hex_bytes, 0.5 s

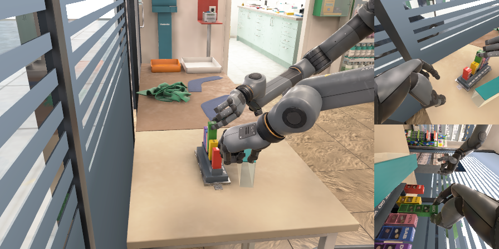R 85 393 901, -83 53 -17, 1 -28 -96, 6, tips 16 30 123, 25 62 124, 6 45 63, -14 43 56. L 126 380 666, 8 90 42, 99 -1 -16, 28, tips 17 -16 123, 26 -77 125, 6 -44 75, -13 -40 66. Base. Camera 552, 0 40 92, 100 -1 0

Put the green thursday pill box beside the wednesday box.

85F7D9843800800800FFF800800800800800800800800800800800800800800800800800800B5D800800800800800800800800800800800800800800800
